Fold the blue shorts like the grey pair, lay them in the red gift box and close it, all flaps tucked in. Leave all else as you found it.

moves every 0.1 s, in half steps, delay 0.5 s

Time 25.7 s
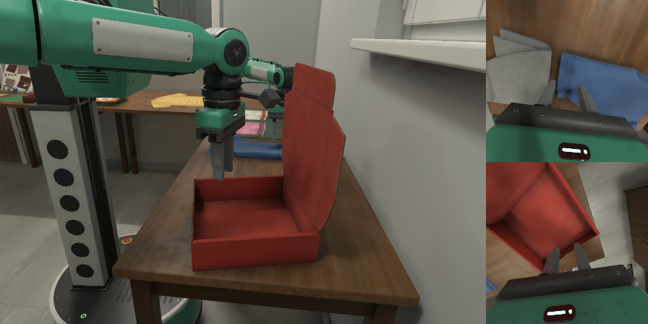C523 R492562380501600500466500406030e414496331 L537588509500600500401500510046e492529591

L503498516 B498494500
L503500516 B497493500
L504498518 B497492500
L504498518 B497491500
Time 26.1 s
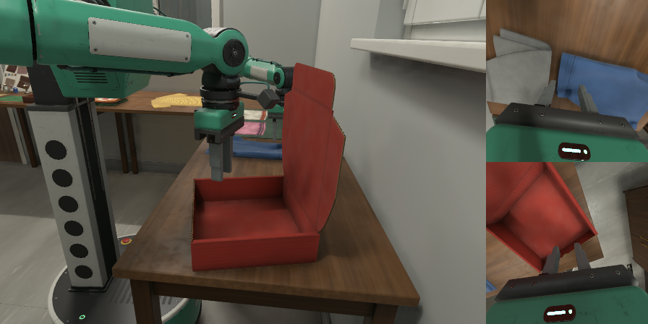C523 R492562379501600500466500406030e413496329 L536588509500600500400500510046e491529590

L506498519 B497491500
L505498521 B496490500
L507498524 B496489500
L506498525 B496488500
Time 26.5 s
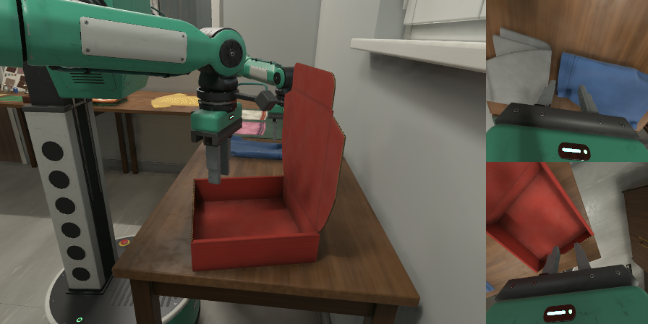C523 R490562376501600500466500406030e412496326 L536588509500600500401500510046e489529589

L506498525 B496488500
L508498526 B495488500
L509498529 B495487500
L507498528 B495486500
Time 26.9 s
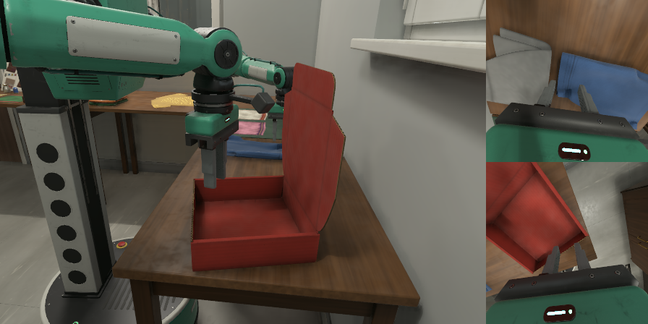C523 R489562371501600500466500406030e410496321 L537588509500600500400500510046e486528588

L507498528 B495486500
L508500531 B495486500
L510500531 B495485500
L509498533 B494485500
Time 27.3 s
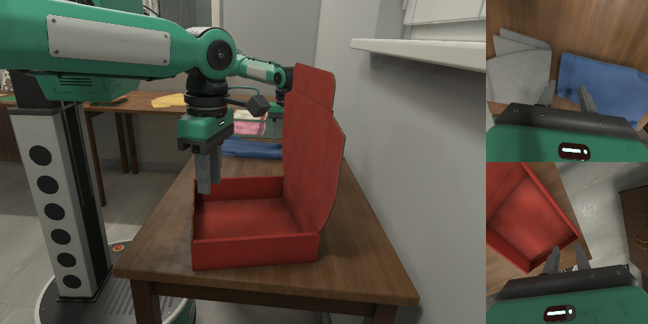C523 R487562366501600500466500406030e408496316 L537587509500600500400500510046e483527585

L508498532 B494485500
L509498533e498490512 B494484499
L509498533 B495484500
L509498533 B495484500
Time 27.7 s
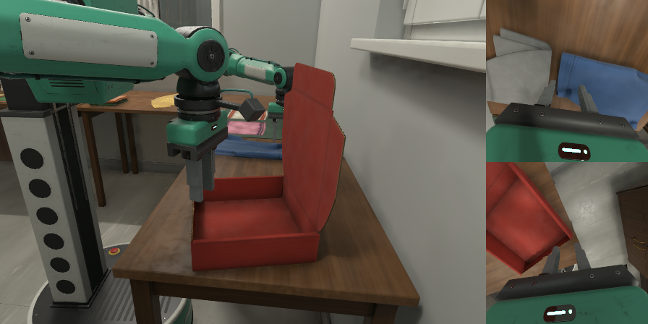C523 R484562358501600500466500406030e406496309 L537588509500600500401500510046e479527582

L511498534500500500500 B494484500
L509498533 B494484500
L509496533 B494484500
L509498533 B494484500
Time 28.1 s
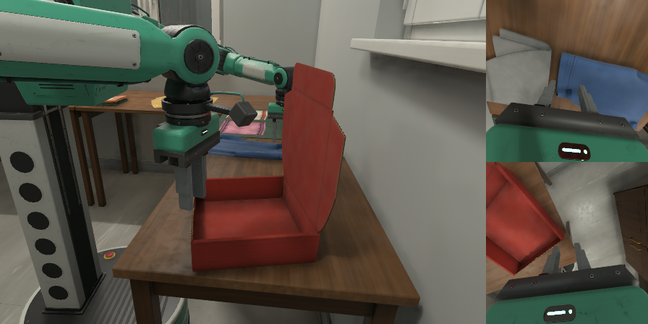C523 R482562352501600500466500406030e403496303 L536588509500600500401500510046e475525579

L509500533 B494484500
L509500533 B494484500
L509498533 B494485500
L509498533 B495485500
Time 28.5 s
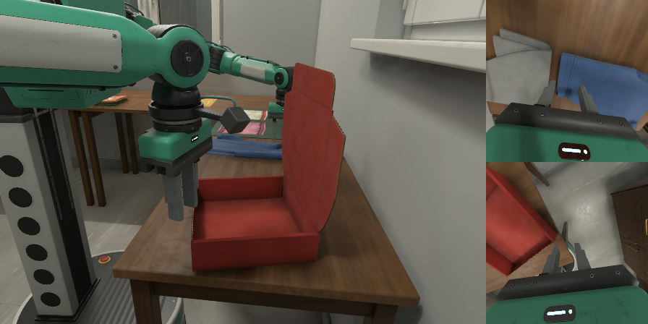C523 R479562345501600500466500406030e400496295 L537587509499600500401499510046e471524575

L510498531 B495485500
L511498529 B495485500
L509498529 B495486500
L506498530 B495486500
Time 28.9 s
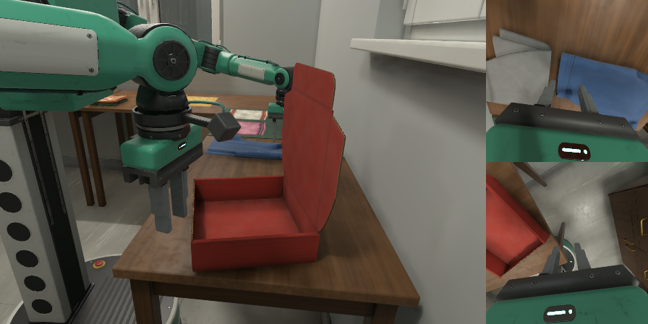C523 R477562338501600500466500406030e398496289 L536588509499600500401499510046e467524570

L506498530 B495487500
L507498528 B495487500
L507498524 B495488499
L507500524 B496488500
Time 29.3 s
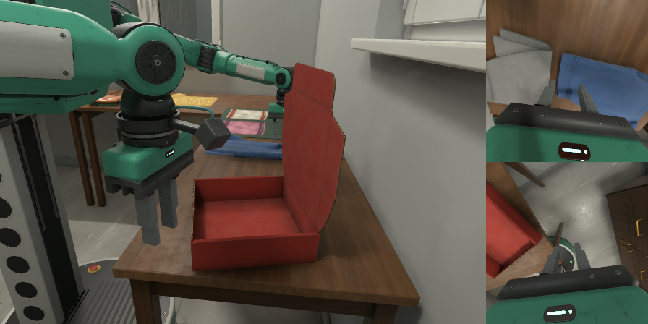C523 R474562332501600500466500406030e396496282 L537587509499600500401499510046e463523566

L507500524 B496489500
L507500522 B496490500
L505498521e502492501 B496490500
L505496521 B497490500
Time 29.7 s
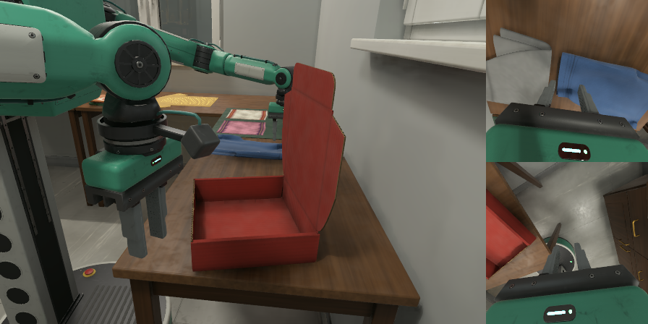C523 R472562326501600500465500406030e393496276 L537587509499600500401499510046e460523561

L502498518 B497492500
L503500516 B497493500
L503500516 B498493500
L502498513 B498494500
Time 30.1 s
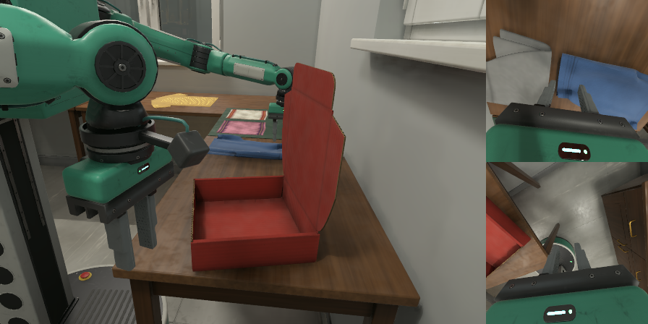C523 R470562321501600500465500406030e391496272 L537588509499600500401499510046e458522558

L503498510 B498495500
L501498509 B498496500
L499498508 B499496500
L500500506
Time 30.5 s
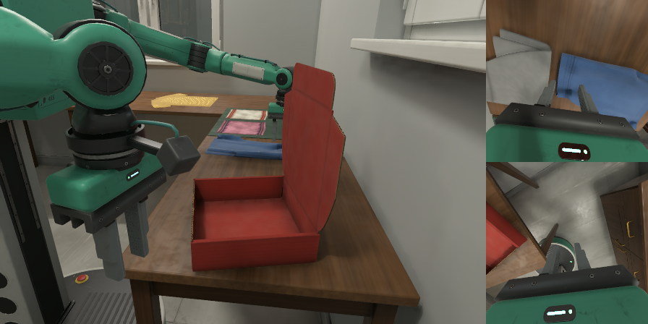C523 R469562318501600500465500406030e390496268 L537588509499600500401499510046e456521555

L501500504 B499498500
hold
hold
hold
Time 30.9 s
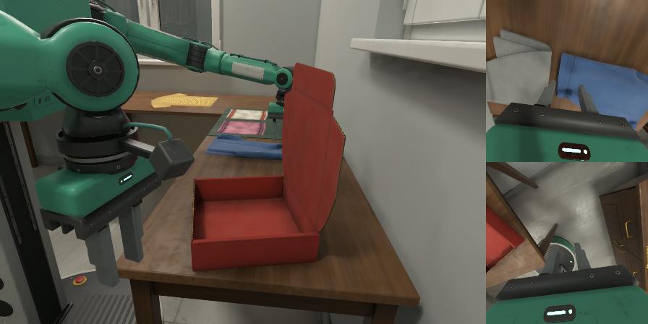C523 R468562316501600500465500406030e390496266 L536587509500600500401500510046e455521553

hold
L497506501
L495516502499500502500
L492522504501500504500
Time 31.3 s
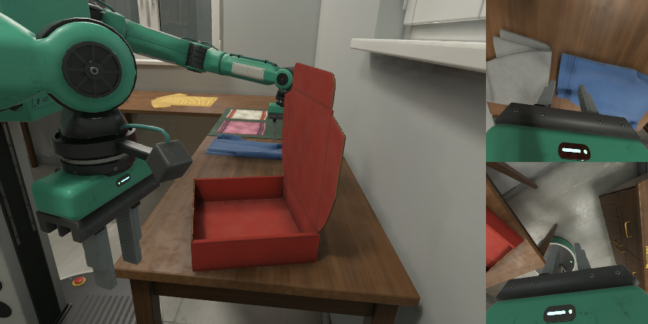C523 R468562315501600500465500406030e389496266 L536587508500600500401500510046e455521553

L490524503501500504505
L490526503
L492526504499500502500
L492524504501500503500
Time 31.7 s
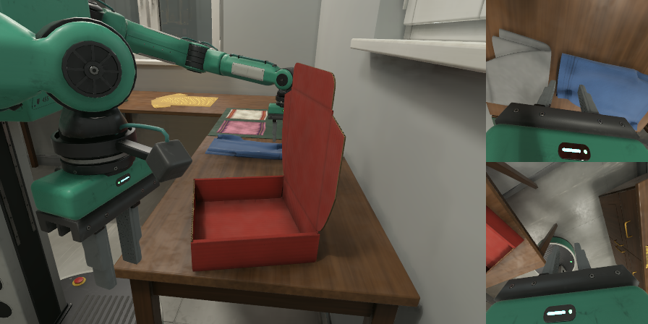C523 R468562315501600500465500406030e389496266 L536589509499600500401499510046e455522552

L493518502501500503496
L496508501
hold
hold
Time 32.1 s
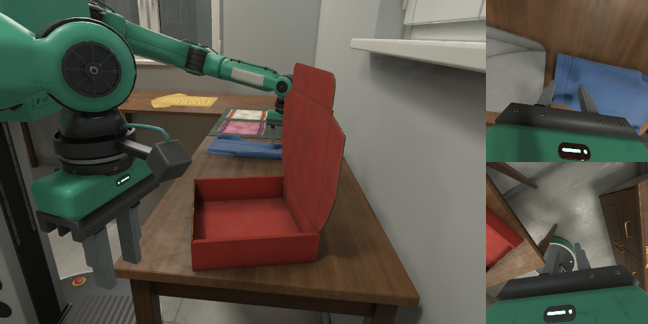C523 R468562315501600500465500406030e389496266 L535595509496600500401496510051e455524551

hold
hold
L499500502
L497504501
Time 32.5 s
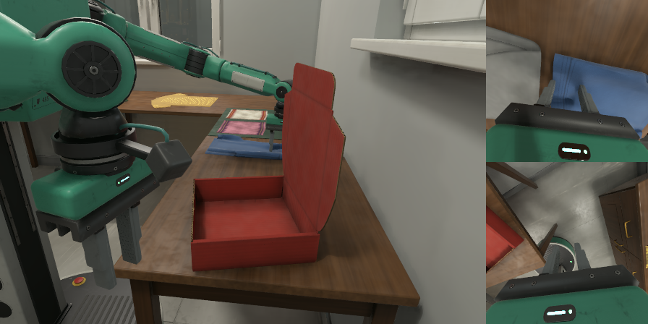C523 R468562315501600500465500406030e389496266 L534598509495600501401495510047e455525551

L497506501
L497506501
L497506501
L497506501
L497508501
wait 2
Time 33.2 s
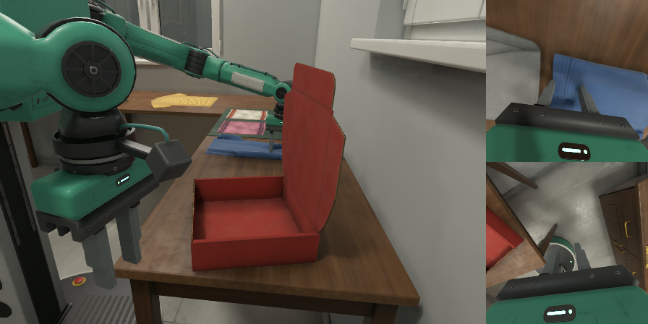C523 R468562315501600500465500406030e389496266 L534599510495600501401495510047e455526550

hold
L496506501499500502494
L493506502500500500500
L491506501500500500495
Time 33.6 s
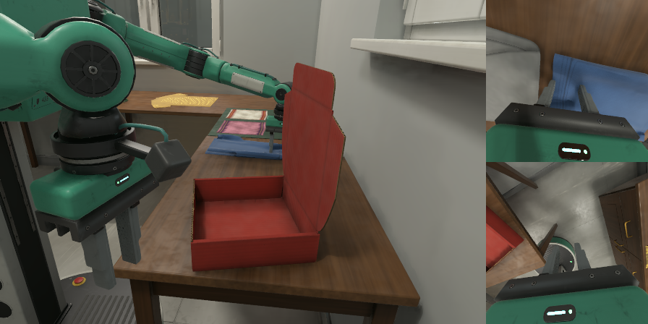C523 R468562315501600500465500406030e389496266 L534600509495600501401495510047e455526550

L489506502
L489506502498500499494
L490506503
L490506503500500500494
L490506503
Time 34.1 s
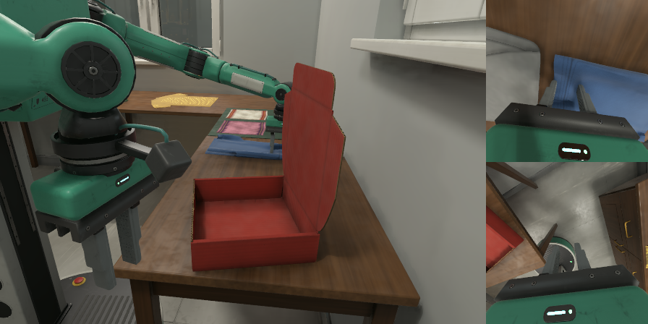C523 R468562315501600500465500406030e389496266 L534600509496600501401496510037e454526551

L489506502500500500493
L489508502
L490508503500498500494
L490506503
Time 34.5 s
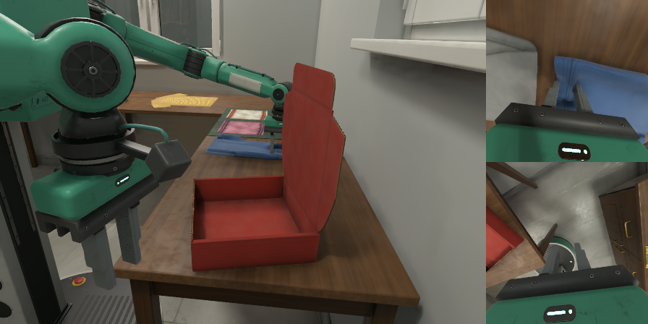C523 R468562315501600500465500406030e389496266 L533600509497600500401497510026e453526552

L490508505500500500494
L488508504
L490506505500500500494
hold
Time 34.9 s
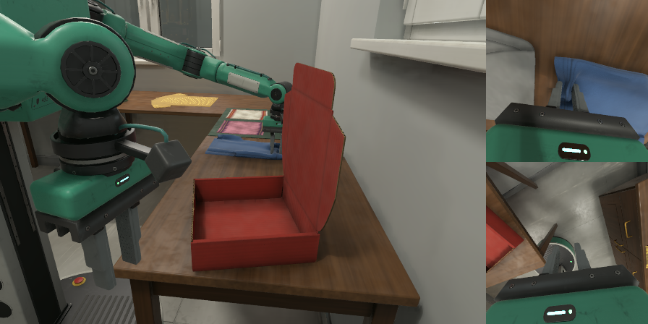C523 R468562315501600500465500406030e389496266 L532600509498600500401498510016e452526553

L497508503500500500500
L497508503501500498500
hold
L497506503500500500490
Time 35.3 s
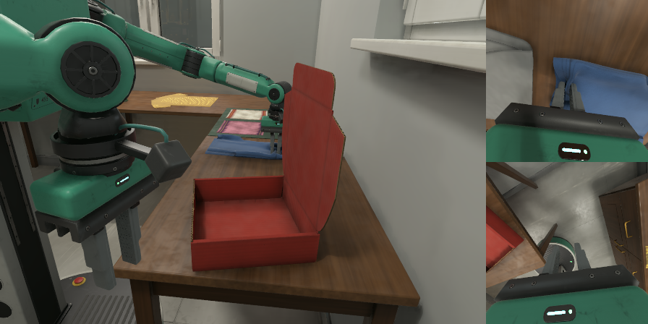C523 R468562315501600500465500406030e389496266 L530600510499600500401499510005e451526555

hold
L497508503
hold
hold
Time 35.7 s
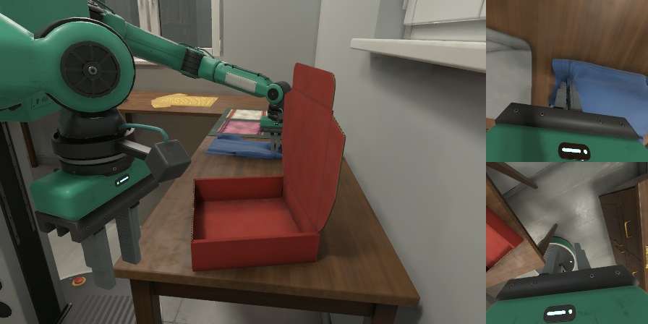C523 R468562315501600500465500406030e389496266 L530600510501600500401501510005e451526555

L497500503
L495490502
L494480504
L492470504
L489462502499500497500
L487460502500500494500
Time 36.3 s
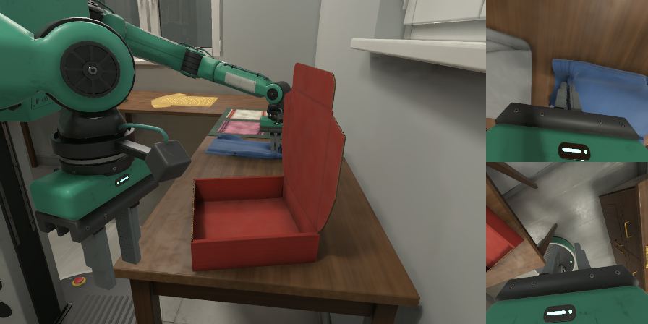C523 R468562315501600500465500406030e389496266 L530600510500600500401500510004e450526555

L485460501500500494500
L482460502498500493500
L482466502498500493500
L480472502498500493500
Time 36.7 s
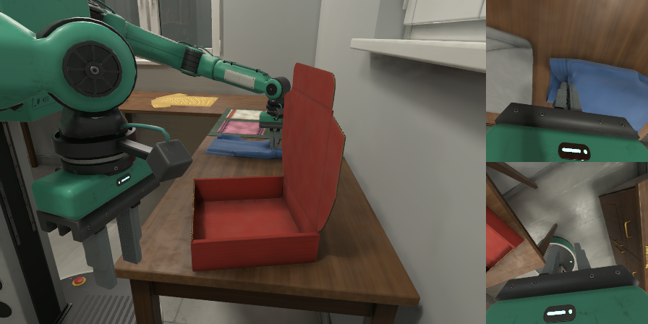C523 R468562315501600500465500406030e389496266 L529594510501600500401501510004e449524558

L483478500500500494500
L487482502499500496500
L491490501499500497500
hold
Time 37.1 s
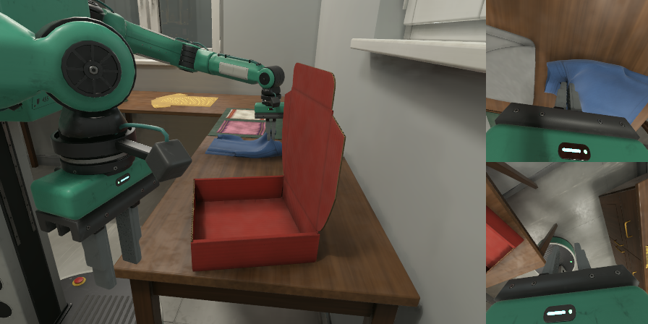C523 R468562315501600500465500406030e389496266 L526586510507600500401507510004e445521563

hold
hold
L504502499499500502500
L511508500501500504500
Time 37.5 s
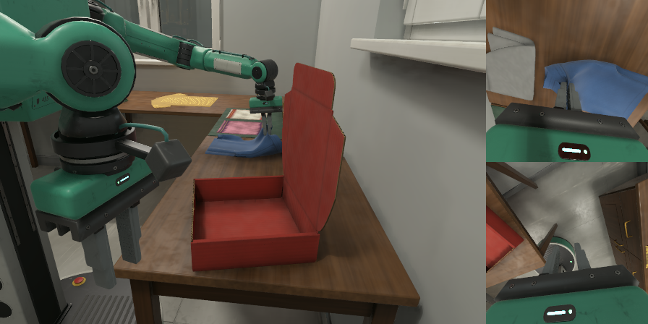C523 R468562315501600500465500406030e389496266 L523582510510599499401510510004e442520566

L515514499502500507500
L518518498502500507500
L518520498502500507500
L517522500501500509500
L515524499500500506500
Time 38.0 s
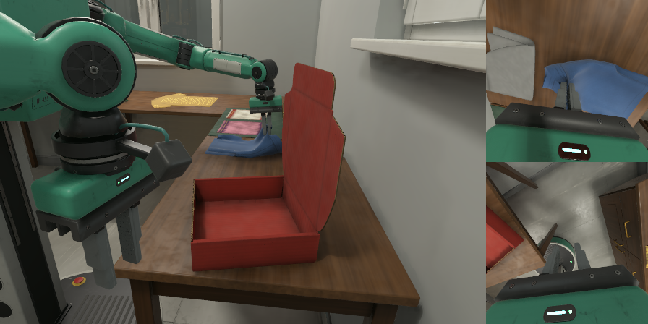C523 R468562315501600500465500406030e389496266 L524583510509600499401509510004e443520564

L513526498500500506500
L511528500
L509526499501500503500
L506522500501500503500e515504482
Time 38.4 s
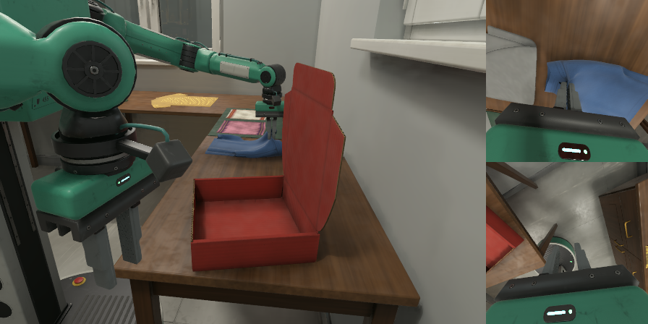C523 R468562315501600500465500406030e389496266 L528587510503600500401503510004e449522559

L504516499501500503518
L506506500499500504500
L504500499499500504518
L506496500501500504500
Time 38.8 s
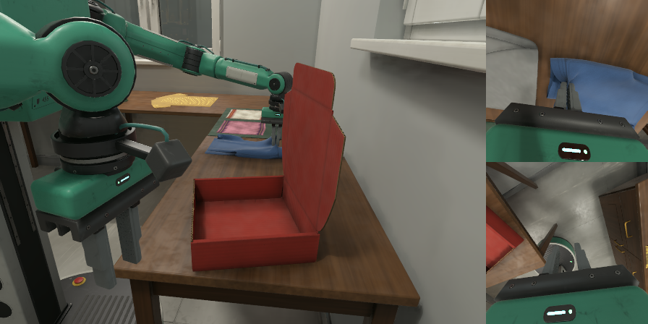C523 R468562315501600500465500406030e389496266 L531594510498600500401498510004e452525554

L508494501501500504516
L508494501501500504500
L507494498501500503515
L506496500501500503500
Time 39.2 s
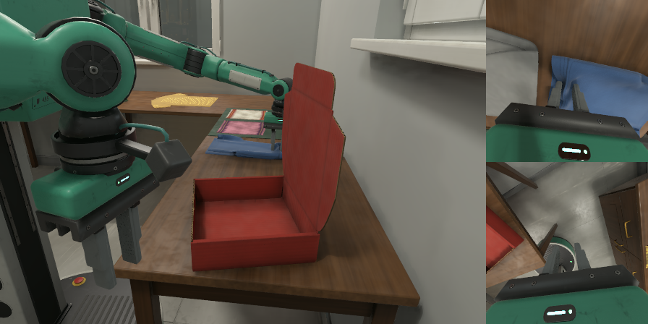C523 R468562315501600500465500406030e389496266 L533597509495600500401495510032e454525552

L506496502501500504500
L504496501
hold
hold
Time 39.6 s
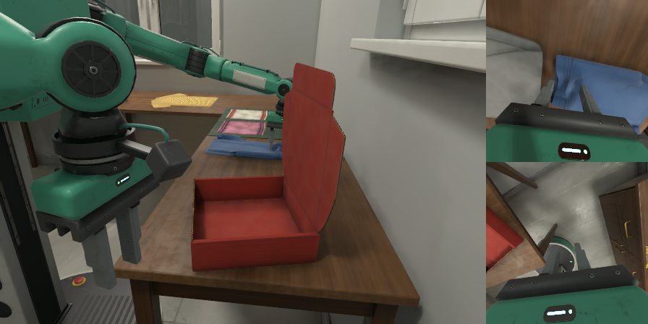C523 R468562315501600500465500406030e389496266 L535596509492600501401492510063e457525549

hold
L496504501
L493508502
L491510501
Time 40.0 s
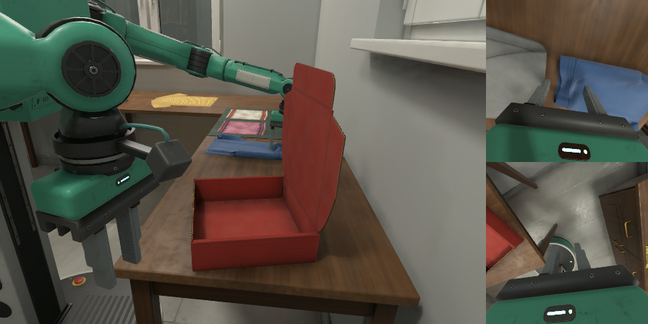C523 R468562315501600500465500406030e389496266 L536595509490599501401490510068e458525547

L489512500
L491512501
L493508502
L496502501499500497500
hold
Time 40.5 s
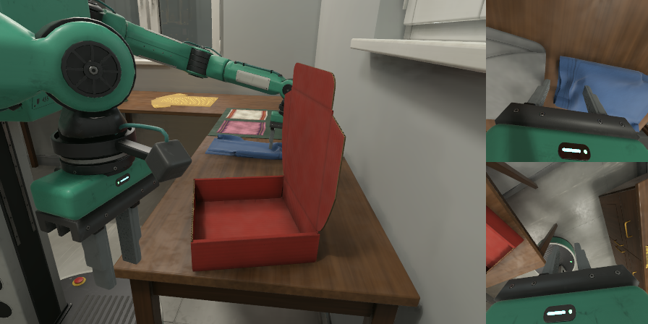C523 R468562315501600500465500406030e389496266 L536597509490599501401490510068e458525547

L497498501500500500500
hold
L498500499
L498502499
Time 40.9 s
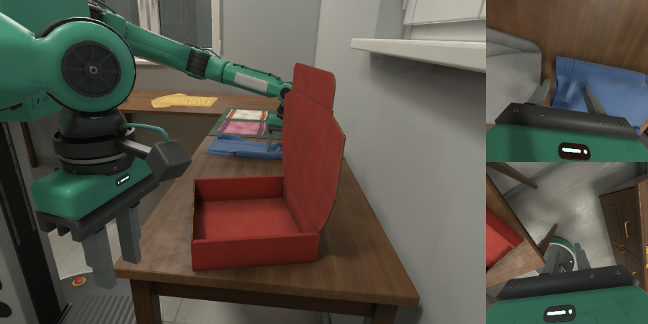C523 R468562315501600500465500406030e389496266 L534599509490599501401490510068e457526548

L497504501
L497506501
L497506501
L497508501
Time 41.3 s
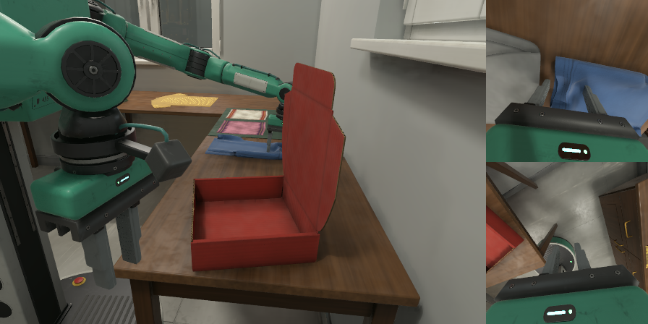C523 R468562315501600500465500406030e389496266 L534599509490600501401490510068e457526548

hold
hold
hold
L496506501
